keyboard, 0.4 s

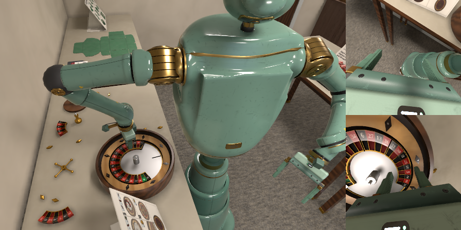R -196 824 683, -6 99 11, -50 -12 86, 57. L 444 728 404, -53 77 -35, -56 0 83, 110. Base. Camera 1754, 2 68 73, 100 -3 0

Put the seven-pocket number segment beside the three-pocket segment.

R> a49 r22 s58 k2 e3 l1
